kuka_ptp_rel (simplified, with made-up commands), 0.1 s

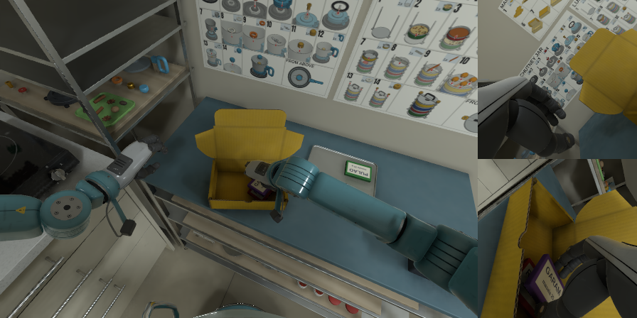R joints 36 25 -61 101 15 -61 7, 475 -71 56, 29 -23 -93, 63 78 0, 53, tips 15 12 125, 21 82 125, 4 79 125. L joints 75 66 -117 126 -45 -48 110, 462 198 182, 64 -18 -75, -65 40 -65, 24, tips 15 -27 124, 21 -67 126, 4 -66 125. Torso joints 391. Base. Head 0 52. Camera 117 0 620, 62 0 -79, 0 -100 0

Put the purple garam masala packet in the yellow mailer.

R: PTP_REL {A1 -0.43, A2 -0.12, A3 -0.14, A4 -0.92, A5 -0.46, A6 1.04, A7 0.01}
R: GRIP(38.6)
L: GRIP(23.9)
